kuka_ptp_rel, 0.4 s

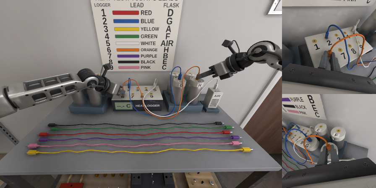R joints 99 64 -88 84 -74 51 -17, 604 -317 997, 65 42 -63, 55 -84 0, 11. L joints 87 36 -89 86 -108 40 20, 633 79 903, 62 -46 -63, -60 -80 0, 11. Torso joints 297. Base. Head -3 31. Camera 129 -4 1193, 85 -4 -52, -4 -100 0

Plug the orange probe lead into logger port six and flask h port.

R: PTP_REL {A1 -0.01, A2 0.06, A3 0.31, A4 -0.07, A5 0.44, A6 0.28, A7 -0.52}
R: GRIP(24.9)
L: PTP_REL {A1 0.05, A2 0.20, A3 0.18, A4 0.35, A5 -0.08, A6 0.08, A7 0.33}
L: GRIP(24.9)
